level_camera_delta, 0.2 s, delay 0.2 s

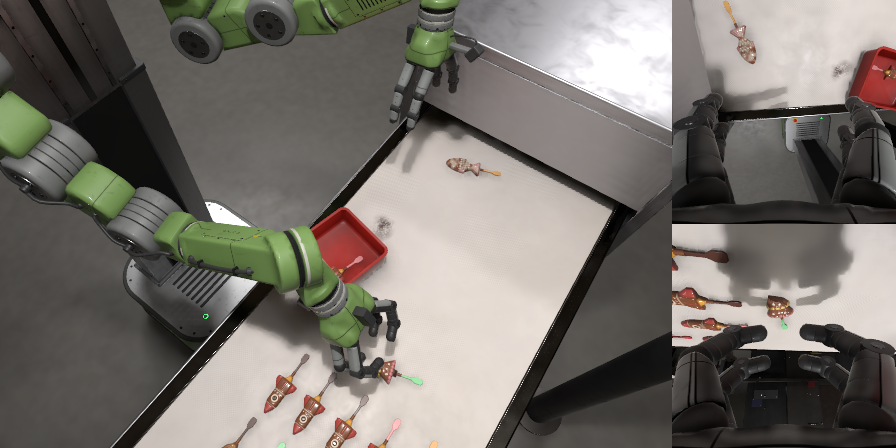R 71 771 204, 51 82 -26, 46 0 89, 30, tips 18 -23 131, 18 23 131, -18 23 131, -18 -23 131. L 169 658 645, 3 98 -20, -63 -14 -76, 126, tips 18 74 147, 18 -74 147, -18 -74 147, -18 74 147. Camera 844, 0 87 50, 100 0 0

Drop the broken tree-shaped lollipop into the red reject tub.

R534517482500499500487t500506500i500494500m500494500r500506500 L500500500500500500500
